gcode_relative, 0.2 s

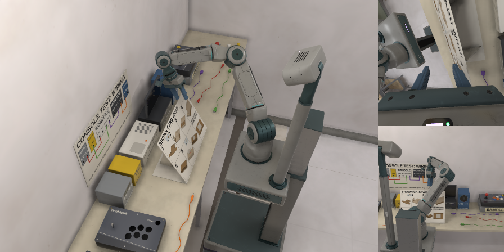R 493 -47 335, -44 4 -90, 87 -22 -44, 50. Base. Camera 28 1195 1505, 22 -66 -72, -94 -33 1

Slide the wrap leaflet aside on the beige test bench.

G91 G1 X22.4 Y28.8 Z-7.4 A1.5 B1.8 C6.6 S50.0
